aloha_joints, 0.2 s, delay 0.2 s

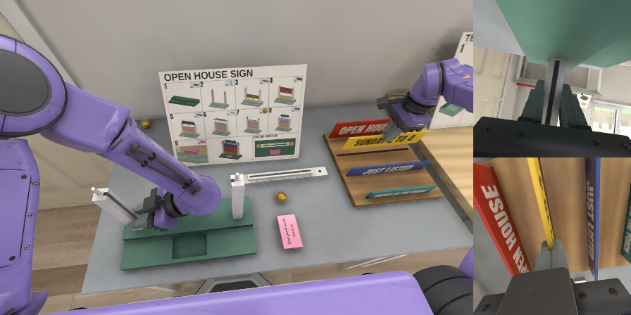R joints 137 64 21 81 90 83 -113, 501 -522 863, 0 0 -100, -100 -1 0, 5. L joints 126 -4 35 123 -34 -105 -143, 322 229 847, -1 87 -50, -100 -2 0, 25. Torso joints 680. Base. Head -6 56. Camera 121 -8 1384, 56 -6 -83, -10 -99 0
[2.195, -0.062, 0.618, 2.143, -0.590, -1.841, -2.489, 0.27, 2.397, 1.117, 0.361, 1.422, 1.574, 1.441, -1.971, 0.05, 0.680, 0.000, 0.000, 0.000, -0.103, 0.977]

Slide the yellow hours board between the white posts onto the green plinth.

[2.193, -0.066, 0.618, 2.141, -0.590, -1.840, -2.487, 0.51, 2.397, 1.117, 0.361, 1.422, 1.574, 1.441, -1.971, 0.00, 0.680, 0.000, 0.000, 0.000, -0.103, 0.977]
